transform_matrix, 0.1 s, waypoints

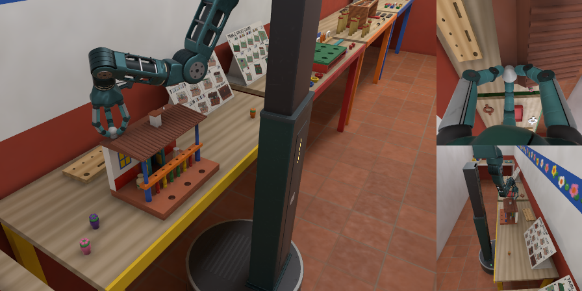R 329 332 238, -1 0 -100, -78 63 0, 23, tips 0 -20 153, 17 10 152, -17 10 153. Base. Camera -396 1035 774, 39 -76 -53, -89 -46 0
matrix: -0.631 -0.776 -0.006 0.329 -0.776 0.631 -0.002 0.332 0.005 0.004 -1.000 0.238; gripper: 0.023; thumb: 0.000 -0.020 0.153; index: 0.017 0.010 0.152; middle: -0.017 0.010 0.153
base: 0.000 0.000 0.000

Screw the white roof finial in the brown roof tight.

matrix: -0.625 -0.780 -0.007 0.329 -0.780 0.625 -0.002 0.332 0.006 0.004 -1.000 0.238; gripper: 0.030; thumb: 0.000 -0.023 0.152; index: 0.021 0.012 0.152; middle: -0.020 0.011 0.153
